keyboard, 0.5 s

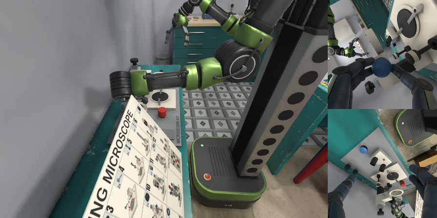R 64 256 955, -19 94 -29, 84 0 -55, 109, tips 0 -64 145, 12 62 147, -12 63 146. L -101 337 634, 32 19 93, -57 82 4, 29, tips 0 24 145, 12 -23 146, -12 -23 146. Base. Camera 1279, -1 62 79, 100 2 0

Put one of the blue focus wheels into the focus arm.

L> d1 f1 w17 q1 x15
